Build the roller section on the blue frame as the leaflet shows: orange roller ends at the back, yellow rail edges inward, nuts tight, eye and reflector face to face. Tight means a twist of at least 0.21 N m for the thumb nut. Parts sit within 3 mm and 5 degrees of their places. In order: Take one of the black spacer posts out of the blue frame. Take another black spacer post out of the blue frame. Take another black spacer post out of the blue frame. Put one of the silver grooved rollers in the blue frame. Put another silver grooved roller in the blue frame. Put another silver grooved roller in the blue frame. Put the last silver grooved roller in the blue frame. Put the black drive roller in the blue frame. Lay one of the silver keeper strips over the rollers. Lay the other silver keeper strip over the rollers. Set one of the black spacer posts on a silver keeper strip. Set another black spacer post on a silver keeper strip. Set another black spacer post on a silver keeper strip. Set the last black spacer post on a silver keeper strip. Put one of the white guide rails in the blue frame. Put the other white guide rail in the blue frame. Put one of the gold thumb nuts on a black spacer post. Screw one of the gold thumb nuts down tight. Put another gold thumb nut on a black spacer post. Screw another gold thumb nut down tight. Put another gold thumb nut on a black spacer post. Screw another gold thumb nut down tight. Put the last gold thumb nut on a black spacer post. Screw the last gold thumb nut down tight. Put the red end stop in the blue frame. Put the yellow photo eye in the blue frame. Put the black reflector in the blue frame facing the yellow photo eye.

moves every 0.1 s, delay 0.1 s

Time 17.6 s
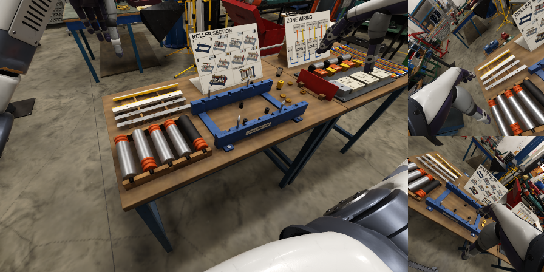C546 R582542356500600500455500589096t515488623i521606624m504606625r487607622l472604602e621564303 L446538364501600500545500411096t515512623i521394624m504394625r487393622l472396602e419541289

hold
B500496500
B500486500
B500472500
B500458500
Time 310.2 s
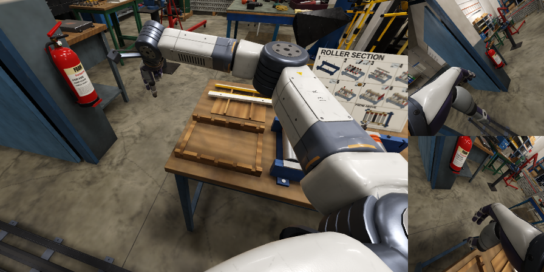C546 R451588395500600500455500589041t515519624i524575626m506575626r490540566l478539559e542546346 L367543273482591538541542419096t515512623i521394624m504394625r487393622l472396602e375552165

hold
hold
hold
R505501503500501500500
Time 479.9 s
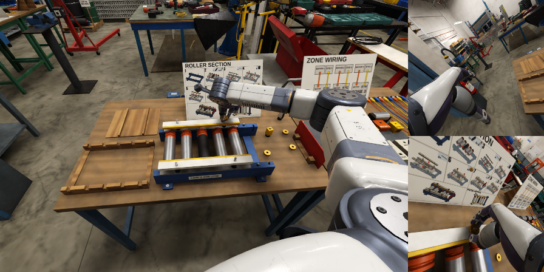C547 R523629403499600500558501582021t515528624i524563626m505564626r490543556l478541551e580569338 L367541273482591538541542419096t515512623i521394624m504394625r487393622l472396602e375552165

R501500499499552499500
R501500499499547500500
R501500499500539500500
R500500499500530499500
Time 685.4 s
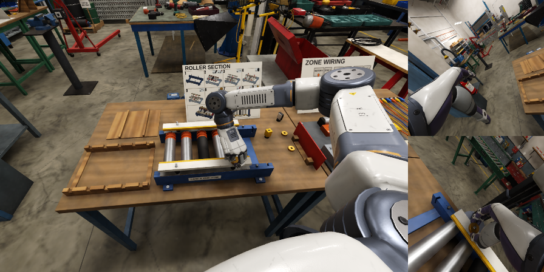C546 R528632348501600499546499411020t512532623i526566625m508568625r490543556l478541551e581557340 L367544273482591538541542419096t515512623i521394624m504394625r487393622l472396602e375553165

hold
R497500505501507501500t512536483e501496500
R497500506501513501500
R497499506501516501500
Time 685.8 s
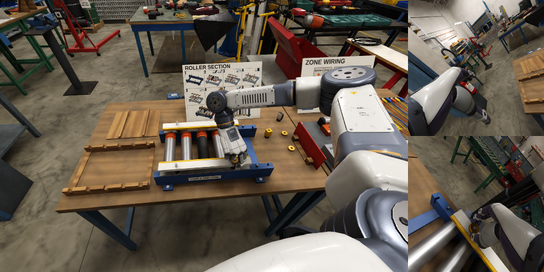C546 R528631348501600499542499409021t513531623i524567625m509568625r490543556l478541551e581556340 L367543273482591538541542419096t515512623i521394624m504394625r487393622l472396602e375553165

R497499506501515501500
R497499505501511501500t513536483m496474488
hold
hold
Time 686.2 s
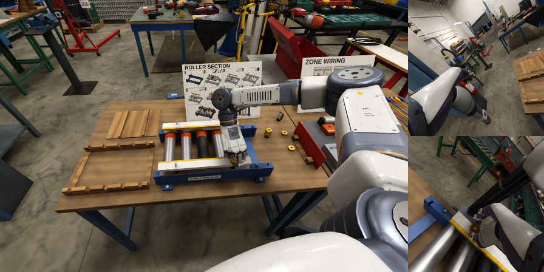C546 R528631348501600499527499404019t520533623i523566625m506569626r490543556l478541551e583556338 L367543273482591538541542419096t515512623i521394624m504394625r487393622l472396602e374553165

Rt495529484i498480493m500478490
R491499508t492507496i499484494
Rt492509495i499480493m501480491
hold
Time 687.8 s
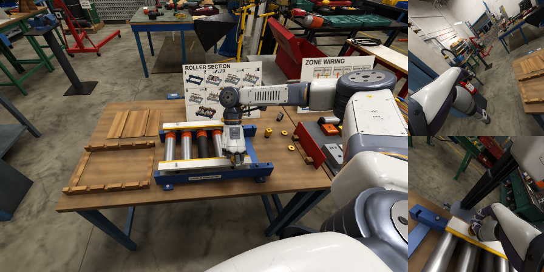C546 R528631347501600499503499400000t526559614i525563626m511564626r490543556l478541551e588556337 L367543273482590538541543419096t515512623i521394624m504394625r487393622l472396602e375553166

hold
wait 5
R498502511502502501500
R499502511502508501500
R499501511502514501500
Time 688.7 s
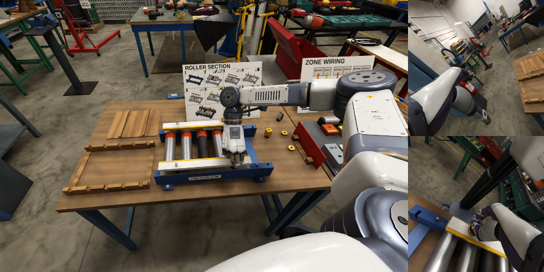C546 R529631347500600499501499400000t526559614i525563626m511565626r490543556l478541551e589557337 L367543273482591538541543419096t515512623i521394624m504394625r487393622l472396602e375553166

R499501510502518500500e510497494
R499501510502518500500
R499501510501512501500t495512493i495475490m493475488
R499501511501506501500
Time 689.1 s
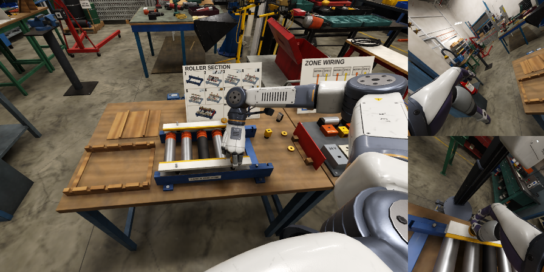C546 R529632347501600499480499402000t526558614i524563626m512565626r490543556l478541551e592557334 L367544273482591538541543419096t515512623i521394624m504394625r487393622l472396602e375553166

R498501511
Rt496512492
R497501511502501501500
hold
hold
hold
R496501512
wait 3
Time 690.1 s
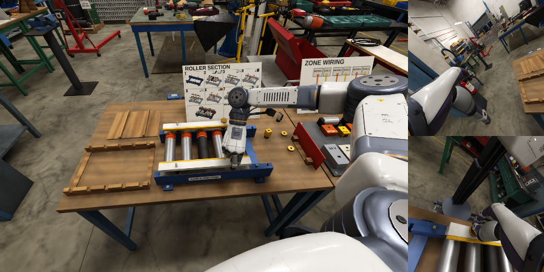C546 R529632347501600499478499402000t522559615i519563626m510565626r490543556l478541551e593557334 L367544273482590538541543419096t515512623i521394624m504394625r487393622l472396602e375553166

R496500510t497509494i501476490m496477490r500500501l500500501
R496499508t495496502i502484494m496484494r500500503l501499503
R496496507t493477508i502497498m497496498r500498508l501498507
R497493505t491472510i501502499m496498499r500498506l501498507
R498489505t493465508i501511499m497510498r500499503
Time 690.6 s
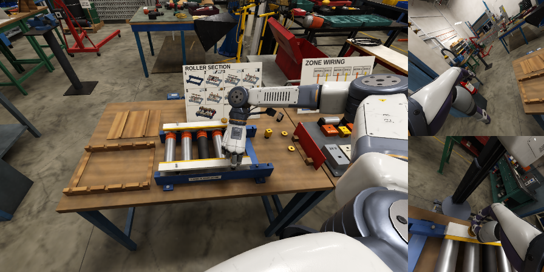C546 R529631346500600499478499402000t521552617i523563626m508565626r490541561l479540555e594557333 L367544273482591538541542419096t515512623i521394624m504394625r487393622l472396602e375553165

R499488504t494464507i501513500m498511499r500500502
Rt497476502i501509500m498509500r500500502l500500502
R500496500t499494500i500502500m500502500
Rt501503499r500500502l500500501
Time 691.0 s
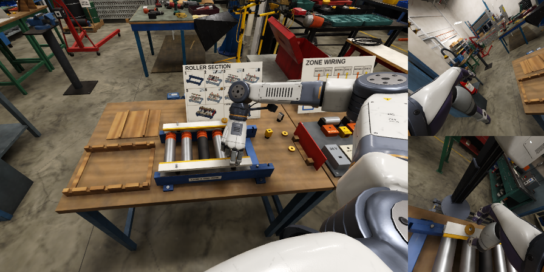C547 R528627347500600500477500403043t514516625i524574625m506574625r490541564l479539559e595556331 L367544273482591538541542419096t515512623i521394624m504394625r487393622l472396602e375553164

hold
Rt501503500
R500499500500501500500t500501500e502504499 Le498506504
R501497501500503500500
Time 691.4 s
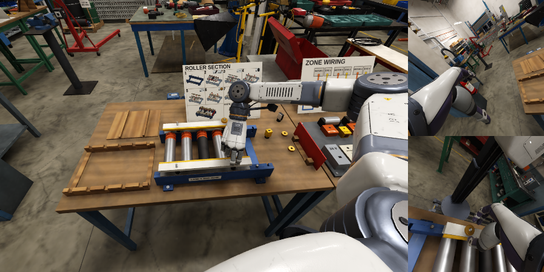C546 R528626347500600500477500403038t515520624i524573625m506573625r490541566l479539560e595555331 L367544273482591538541542419096t515512623i521394624m504394625r487393622l472396602e375553164

R503494501500506500500t500499500i500501500
R505490503500508500500
R508489503500511500500m500501500
R510488505500514500500
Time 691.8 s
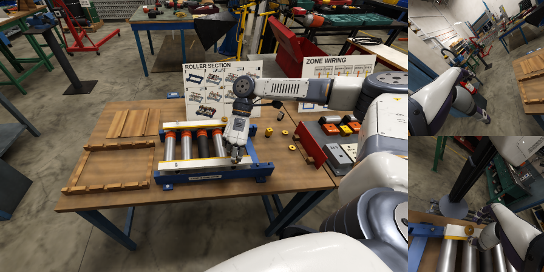C546 R530622347500600500469500405039t515520624i524574625m506573625r490541566l479539560e598554330 L367542273482591538541542419096t515512623i521394624m504394625r487393622l472396602e375553165

R514489507500517500500
R519494510500518500500
R524498512500519500500
R526499513500520500500
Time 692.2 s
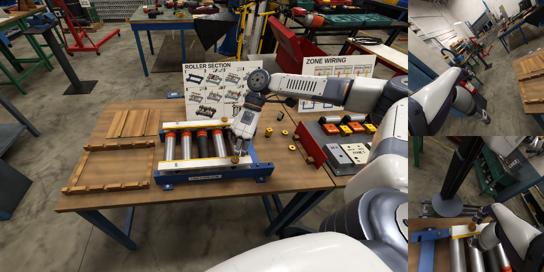C546 R536619351500600500448500415039t515520624i524574625m506574625r490541566l479539560e604554324 L367543273482591538541542419096t515512623i521394624m504394625r487393622l472396602e375553165

R526499513500520500500
R524499513500520500500
R524500513500519500500
R525500513500520500500
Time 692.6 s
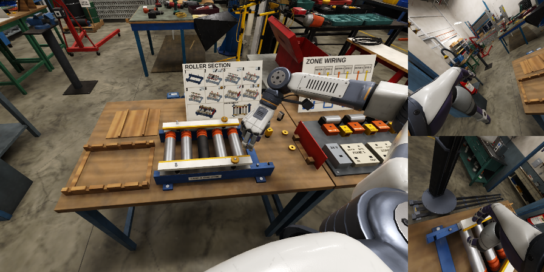C546 R545618355500600500429500430039t515520624i524574625m506574625r490541566l479539560e612554317 L367542273482591538541542419096t515512623i521394624m504394625r487393622l472396602e375553165

R526501512500520500500
R525500512500519500500
R525500513500519500500
R524499513501519500500
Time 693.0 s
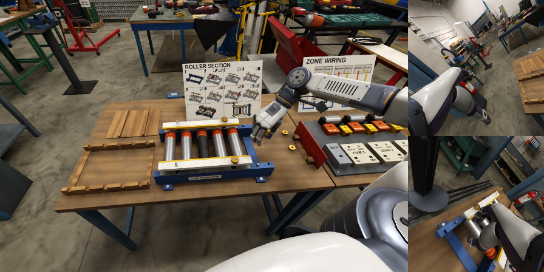C546 R556618361500600500411500454039t515520624i524574625m506574625r490541566l479539560e617554310 L367542273482591538541542419096t515512623i521394624m504394625r487393622l472396602e375553165

R524499513500520500500
R524500512500520500500
R524500513500520500500
R525500513500519499500
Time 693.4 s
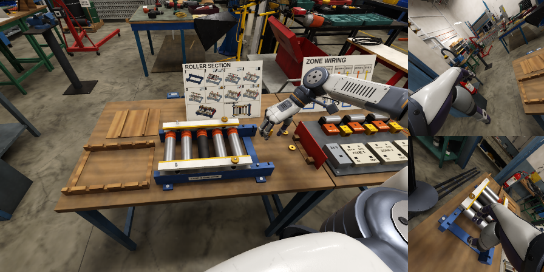C546 R566618366500600500402500480039t515520624i524574625m506574625r490541566l479539560e621554304 L367542273482591538541542419096t515512623i521394624m504394625r487393622l472396602e375553165

R525500513500519499500
R524503512501520500500
R523504511501520500500
R521506510501519499500
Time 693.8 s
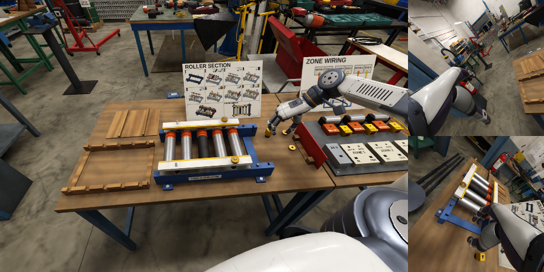C547 R574618370500600500400500504039t515520624i524574625m506574625r490541566l479539560e624554298 L367542273482591538541542419096t515512623i521394624m504394625r487393622l472396602e375553165

R521507511501519499500
R520510511501520499500e504503490
R520512512501520498500 Le500500500
R519514512501519498500e502503494
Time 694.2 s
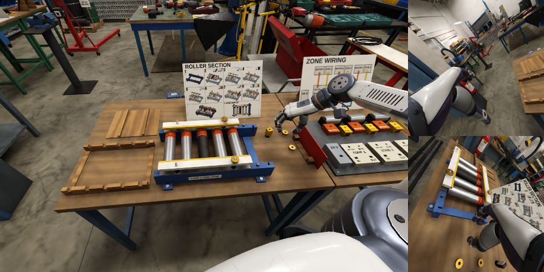C546 R584621375501600500406501534039t515520624i524574625m506574625r490541566l479539560e626553294 L367542273482591538541542419096t515512623i521394624m504394625r487393622l472396602e375553165

R519514512501519498500 Le501498499
R520516512501520498500
R519515512501519498500
R520516512501520498500
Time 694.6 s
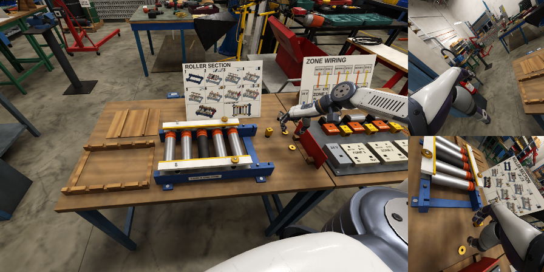C546 R591628380504600501418503558039t515520624i524574625m506574625r490541566l479539560e626553293 L367542273482591538541542419096t515512623i521394624m504394625r487393622l472396602e375553165

R520520511501519498500
R521530510501518498500
R520538507501514499500
R516540504501509499500
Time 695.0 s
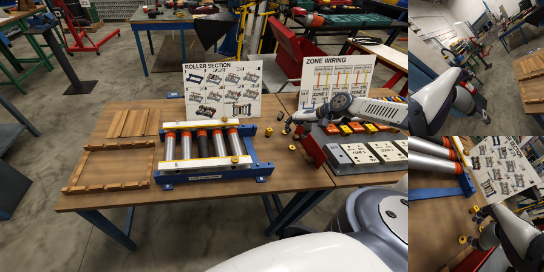C546 R600637384506600500436504576039t515520624i524574625m506574625r490541566l479539560e626553295 L367542273482591538541542419096t515512623i521394624m504394625r487393622l472396602e375553165

R512536502501506499500
R507531501501504500500
R505523501
R504515501501501500500
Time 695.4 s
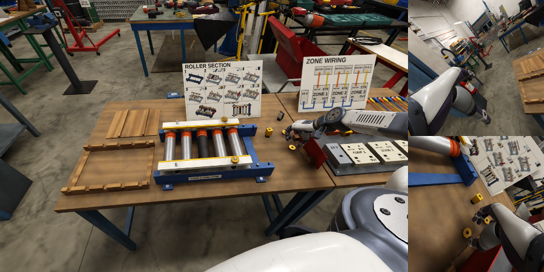C547 R604650385507600500442504581039t515520624i524574625m506574625r490541566l479539560e623555300 L367542273482591538541542419096t515512623i521394624m504394625r487393622l472396602e374553165

R502508501500501499500
hold
hold
R500500500
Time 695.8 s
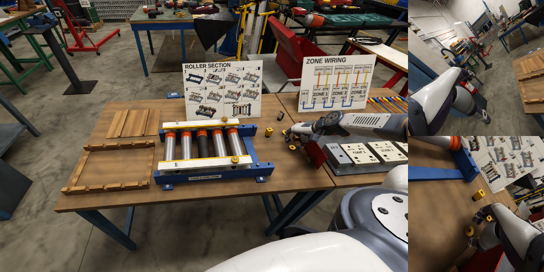C547 R605654385507600500443504582039t515520624i524574625m506574625r490541566l479539560e622556302 L367542273482591538541542419096t515512623i521394624m504394625r487393622l472396602e375553165

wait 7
R500502499
R500505498t500501500
R501508498t500500501
R501509498
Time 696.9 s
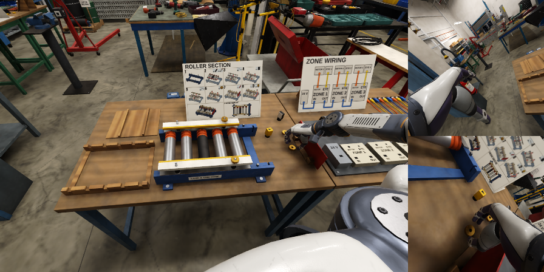C546 R605655385507600500443504582039t515520624i524574625m506574625r490541566l479539560e622556303 L367542273482591538541542419096t515512623i521394624m504394625r487393622l472396602e375553165

R501509498501500501500m500499500
R500508498
R500506499
R500504500
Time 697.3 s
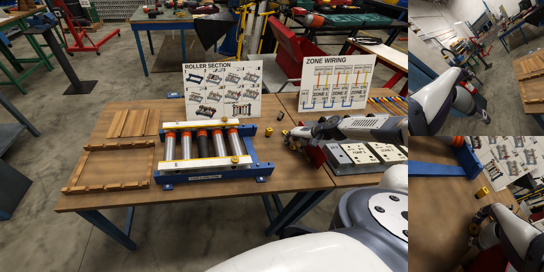C546 R605659384506600501443503582039t515520625i524574625m506574625r490541566l479539560e621557304 L367542273482591538541542419096t515512623i521394624m504394625r487393622l472396602e375553165

R500502500t500500499
hold
hold
hold
Rt500504500i500496500m500496500
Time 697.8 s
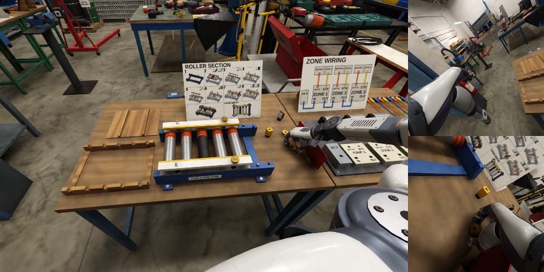C546 R605660384506600501443503582039t515520624i524574625m506573625r490541566l479539560e621557304 L367542273482591538541542419096t515512623i521394624m504394625r487393622l472396602e375553165

hold
Ri500496500m500496500
Rt500503500i500496500m500496500
Rt500503500i500496500m500496500
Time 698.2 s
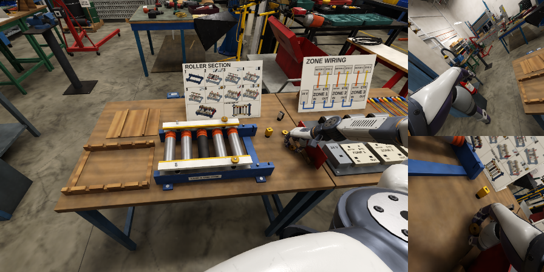C546 R605660384506600501443503582031t515524624i524570625m506569625r490541566l479539560e621557304 L367542273482591538541542419096t515512623i521394624m504394625r487393622l472396602e375553165

Rt500503500i500496500m500496500
Rt500503500i500496500m500496500
Rt500499500i500496500m500501500
Rt500503500i500499500m500499500
Rt500508498i500498499m500497499r500500498l500500498
